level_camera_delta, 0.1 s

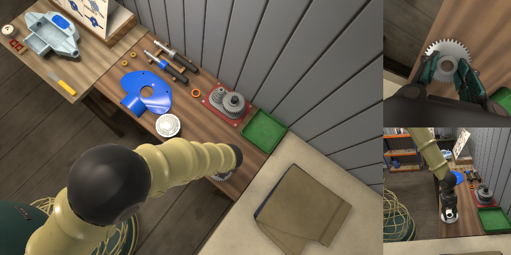R 122 1002 146, 0 100 0, 41 0 91, 44. Camera 1030, 0 95 30, 100 0 0

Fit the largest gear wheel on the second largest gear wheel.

R501484500500500500490
